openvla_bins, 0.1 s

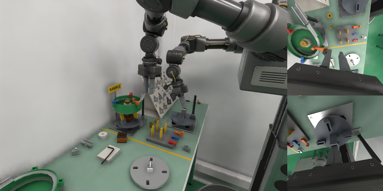R 234 61 838, 32 94 11, 48 -27 84, 0. L 24 -22 689, -1 95 31, 64 25 -73, 24. Base. Camera 442, 1 -95 -32

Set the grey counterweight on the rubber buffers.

128 128 128 128 128 128 88 128 128 128 128 128 128 56 128 128 128
